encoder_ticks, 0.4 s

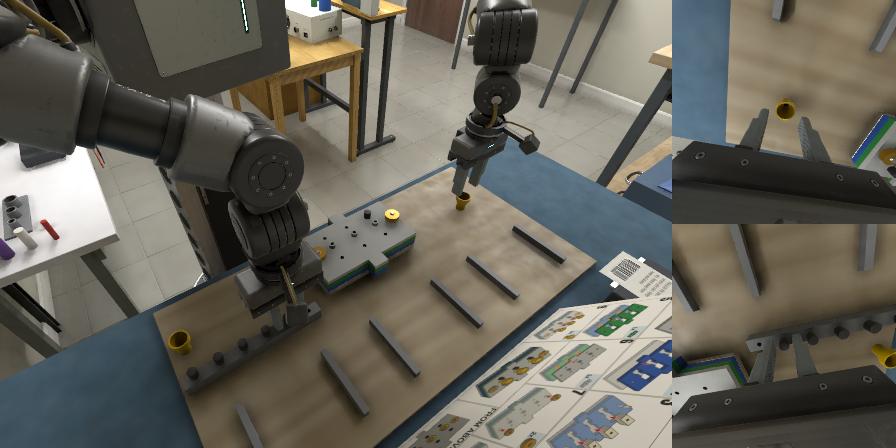R joints 102 16 -126 97 -56 8 -3, 528 -165 55, 0 0 -100, -14 -99 0, 25. L joints 103 32 -125 95 -61 9 -36, 549 291 72, 0 0 -100, -13 -99 0, 42. Torso joints 781. Camera 799 -312 554, -52 48 -71, 68 73 -1
3208,2236,611,3154,1409,2134,2018,25,3221,2412,620,3124,1353,2150,1638,42,781

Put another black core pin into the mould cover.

3207,2236,611,3155,1410,2133,2018,0,3221,2412,620,3124,1353,2150,1638,42,780
